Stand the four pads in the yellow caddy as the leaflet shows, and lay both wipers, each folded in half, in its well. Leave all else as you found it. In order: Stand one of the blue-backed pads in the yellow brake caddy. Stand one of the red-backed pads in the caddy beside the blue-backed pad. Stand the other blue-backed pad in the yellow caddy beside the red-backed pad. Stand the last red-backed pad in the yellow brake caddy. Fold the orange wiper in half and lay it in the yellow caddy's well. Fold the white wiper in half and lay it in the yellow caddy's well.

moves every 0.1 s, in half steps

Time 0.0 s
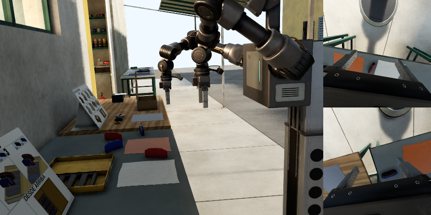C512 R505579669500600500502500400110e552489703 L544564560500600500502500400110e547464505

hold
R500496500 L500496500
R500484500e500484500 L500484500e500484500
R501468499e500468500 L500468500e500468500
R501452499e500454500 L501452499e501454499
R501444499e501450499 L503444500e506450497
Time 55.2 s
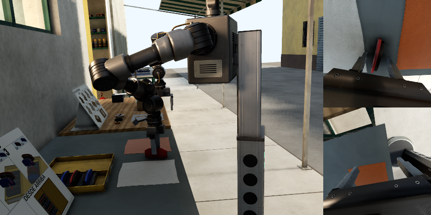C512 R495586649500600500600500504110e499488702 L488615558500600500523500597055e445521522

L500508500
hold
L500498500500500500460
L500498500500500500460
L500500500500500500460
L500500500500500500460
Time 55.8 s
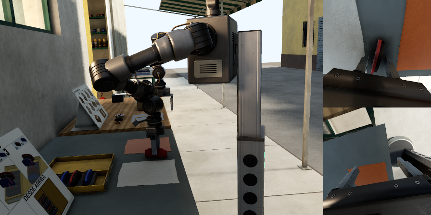C512 R495587649500600500600500504110e499488702 L488615558500600500523500597036e445522522

L500500500500500500464
hold
hold
hold
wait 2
L500474500
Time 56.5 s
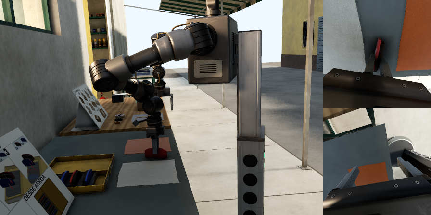C512 R495587649500600500600500504110e499488702 L488615558500600500523500597016e445522522

L499448499
L485424490500506500500e480428494
L465420478500512500500e484414463
L442442461500522500500e496428414
L422470447500532500500e511450377
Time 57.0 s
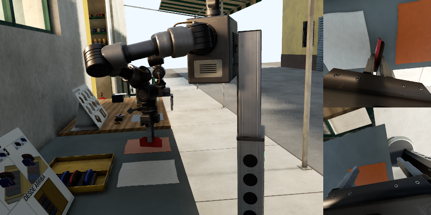C512 R496587649500600500600500504110e499488702 L482600554500600500531500595016e442506515

L409490438500536500500e525466369
L404496436500536500500e532472379
L406498438500536500500e536478398
L406498441500536500500e534478416
L406498438500538503500e532480434
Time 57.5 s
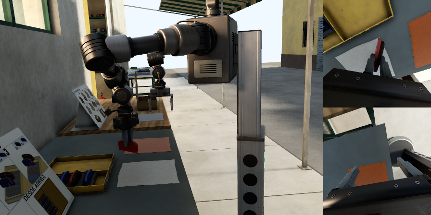C512 R495586649500600500600500504110e499488702 L458599538501600500559500580016e450499486

L406498438501538501500e527478447
L406498435500536500500
L404496436500536500500
L406498438499538501500
L404498439500538503500
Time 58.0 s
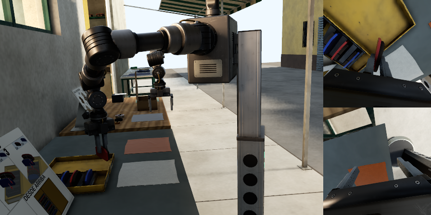C512 R495586649500600500600500504110e499488702 L433599522501600500582499557016e455495476

L406498438500536503500
L406496438499536501500
L406496438499538501500
L404496439499538501500
L407496439499536501500
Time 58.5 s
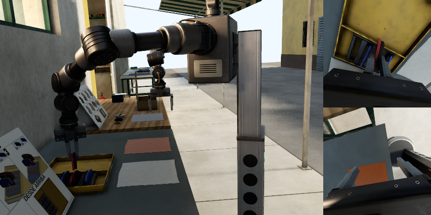C512 R495586649500600500600500504110e499488702 L409599506501600500596499528016e453495480

L413498442499534501500
L429498454500528500500
L449498466499520501500
L472496482499512501500
L492496494
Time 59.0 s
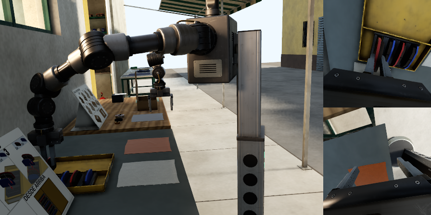C512 R495587649500600500600500504110e499488702 L393599495500600500600500506016e448498491

hold
hold
hold
hold
L501520501
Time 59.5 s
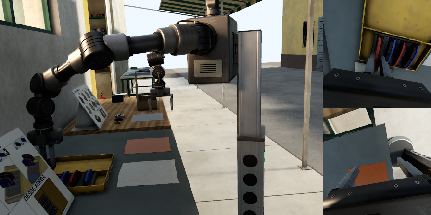C512 R495587649500600500600500504110e499488702 L393599495500600500600500506016e448498491

L503542500
L503550500
L501540501501500501500
L501532501
L501526499
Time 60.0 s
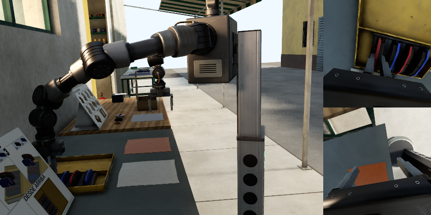C512 R495587649500600500600500504110e499488702 L393610495500600500600500506016e447506494

L503524500
L501520501
L501514501
hold
hold
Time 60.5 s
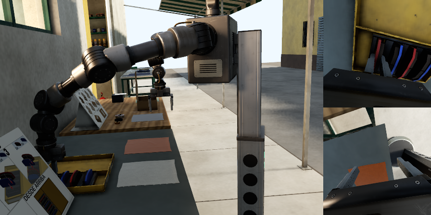C512 R495587649500600500600500504110e499488702 L393614495500600500600500506016e447510496

R485512484500500500460 L500502500500500500511
R467528465500500500460 L500498500
R448544445500500500460 L500474500
R438552434499500501460e463538428 L501448501500500500512
R436552429499500501460 L515428516
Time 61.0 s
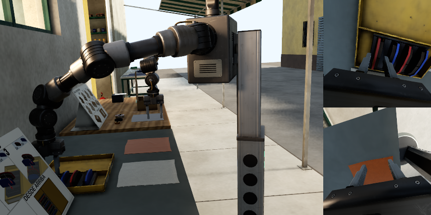C512 R484596637501600500600499504054e493495691 L393608496500600500600500506036e447506494

R438550432 L536426535
R451542445 L558450558
R463530461 L574482576
R478518480 L582502585
L582506587
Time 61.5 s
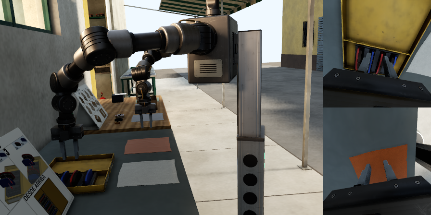C512 R475604626501600500600499504036e488503677 L410600512499600500600501506036e451495483

L582506587
L584504586
L585504585
L584506586
L581506586
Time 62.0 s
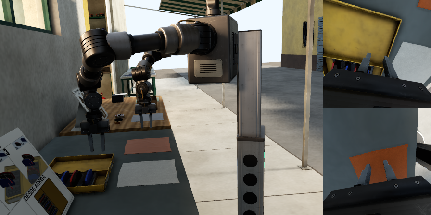C512 R475604626500600499600500504036e488503677 L431601534500600500600500506036e450497486

L581506586
L582506585
L584506586500502500500
L582504585
L582506585e477514593
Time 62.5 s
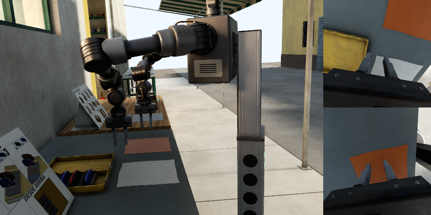C512 R475604627500600500600500504036e488503677 L452602556499600500600501505036e444502502

L581504586
L581504586
L581504583
L577506576
L564504566
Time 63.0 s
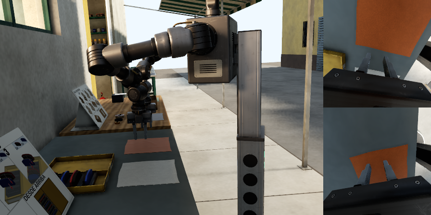C512 R475604627500600499600500504036e488503677 L472604577499600500600501505036e442507529

L545502548
L523500525
L508502509
hold
hold
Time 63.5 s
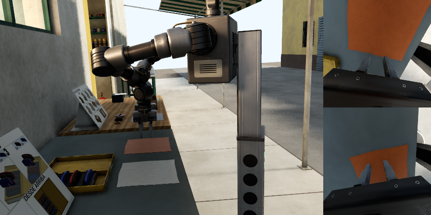C512 R474604626500600499600500504036e488503677 L476604582500600500600500505036e443509539

hold
R501522501 L500520500500502500500
R501544501501500501500 L500544497
R501560501 L500560497499502499500
R501560499 L499560499
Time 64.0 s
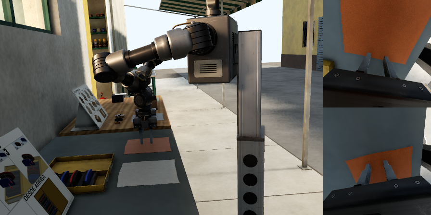C512 R475613627500600500600500504036e488508676 L476613582500600500600500504036e444515538

R501550499 L500550500501502499500
R501536501 L501536499
R501528501 L501528499
R503524500e500512492 L500524500e504512504
R500514500 L500516500
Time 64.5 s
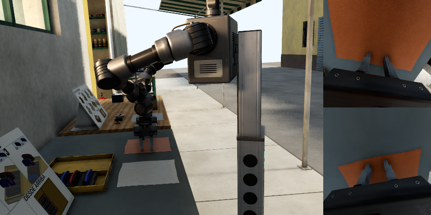C512 R475621627500600500600500504036e489516674 L476621581500600500600500503036e446522537

hold
hold
R499508501500500500490 L500508500500500500490
R500510500500500500490 L499510501500500500490
R500510500500500500490 L500510500500500500490
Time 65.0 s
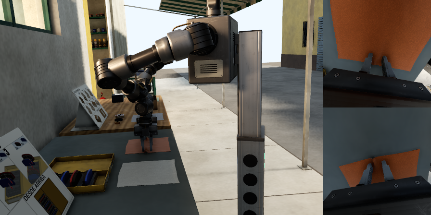C512 R475621627500600500600500504027e489515673 L477621582500600500600500503023e446522538

R496510501500500500490 L499510501500500500490
R496510501500500500490 L497510500500500497490
R496510501500500500490 L497510500501498499491
R497510500500500500491 L497510500500498500493
R497510500500500500493 L500510500500500500495
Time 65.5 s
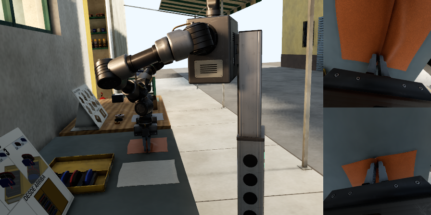C512 R475621627500600501600500504007e489515673 L476621582500600500600500503006e446522538

R499510501499500501495
hold
R499510501500500500500
hold
R499506501 L499508499
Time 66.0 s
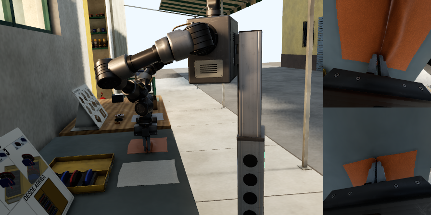C512 R475621627500600500600500504003e489515673 L476621582500600500600500503006e446522538

R499492501 L499494499
R499474501 L499474499
R500450500 L500452497
R503434500 L501436499
R503422500 L503422500
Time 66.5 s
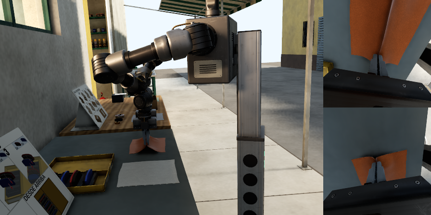C512 R475611627500600500600500504002e488509676 L476611581500600501600500503003e444516538

R501414501 L501414501
R499414501e497432511 L500412500
R500412500e498428507 L500412500e491412511
R500412500e500428508 L500412500e494396517
R503416500 L501416499
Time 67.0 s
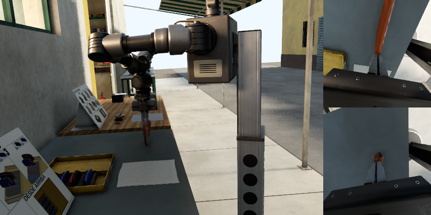C512 R475588627499600500600501504002e487492679 L476588582500600501600500503003e441495540

R500428500 L501428499
R500444500 L500444500
R500470500 L499470499
hold
hold
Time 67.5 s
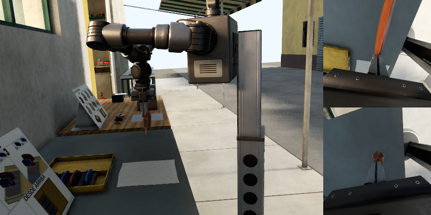C512 R475578627500600500600500504002e488483680 L476578581500600501600500503003e442484539

hold
hold
hold
hold
hold
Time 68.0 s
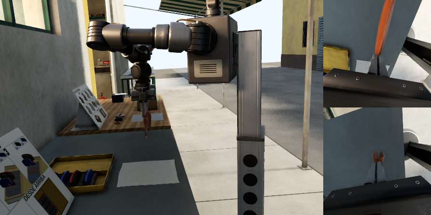C512 R475579627500600500600500504002e488483680 L476578581500600500600500503003e442484539

hold
R500500500
hold
B501500501
B502500508
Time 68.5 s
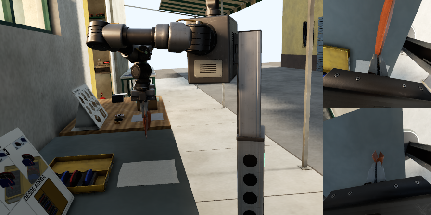C512 R475579627500600500600500504002e488483680 L476578581500600500600500503003e442484539

B505500519
R499500499 B508500532
R497500497 B512500545
B514501556
R497500497 L499500496 B517501566
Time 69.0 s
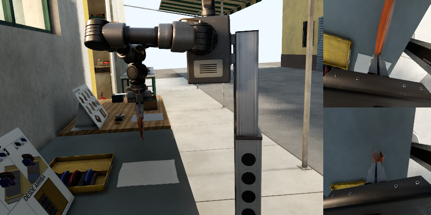C512 R464579614500600500598500518002e473483671 L472579570500600500599500517003e443484525

B519501573
R500500497 B521502580
B521502586
B522502587
B522502586
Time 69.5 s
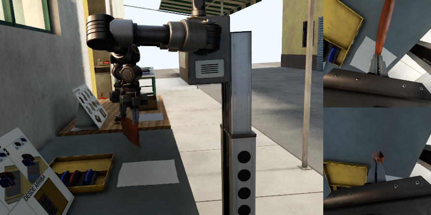C512 R449579585500600500590500544002e443483643 L469578545500600501590500543003e453484495

L501500499 B522502585
B521502582
B520502576
B518502567
B515502557
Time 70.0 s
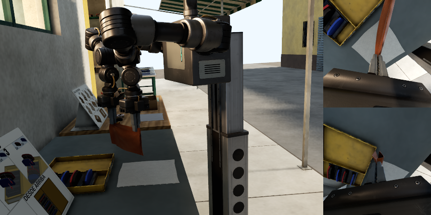C512 R443579554500600500575500566002e421483607 L472579520500600501576500565003e471484467

B512502546
R501498504 L501498504 B510501535
B507501521
R500500506 B503501509
R500500506 L498500504
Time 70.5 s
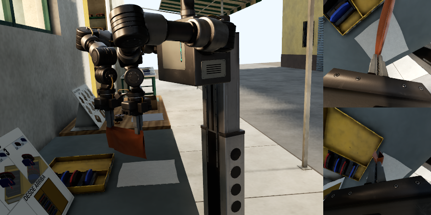C512 R442579544500600500569500573002e415483591 L475579512500600501569500572003e480484458

hold
hold
hold
hold
B500500500
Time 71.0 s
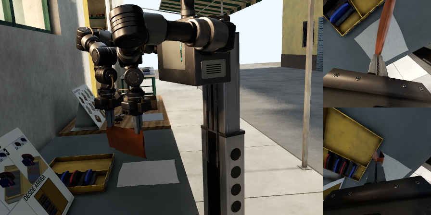C512 R442579544500600500569500572002e415483592 L475579513500600501570500572003e480484458

hold
hold
hold
hold
hold
hold
